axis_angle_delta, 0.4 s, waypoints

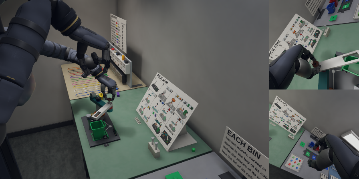R 420 -300 557, 0 0 -100, 98 19 0, 23, tips 14 21 124, 15 74 125, 6 43 74, -10 40 66, -21 39 59. L 476 131 205, 1 0 -100, -89 46 -1, 9, tips 16 -30 124, 16 -64 126, 7 -45 62, -10 -43 56, -22 -42 51. Base. Camera 426 -872 788, 17 87 -47, 98 -18 1

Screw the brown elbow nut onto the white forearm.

right position: 0.0 0.0 -0.1; gripper: 2.3; thumb: 0.0 0.0 0.0; index: 0.0 0.0 0.0; middle: 0.0 0.0 -0.1; ring: 0.0 0.1 -0.1; little: 0.0 0.0 0.0
left position: -0.3 0.1 -1.1; rotation: -0.78 -0.63 0.03 1.0; gripper: 0.0; thumb: 0.2 -1.7 -0.5; index: 0.3 1.7 -0.6; middle: 0.0 0.0 0.1; ring: 0.0 0.0 0.0; little: 0.1 0.1 0.1
base: 0.0 0.0 0.0
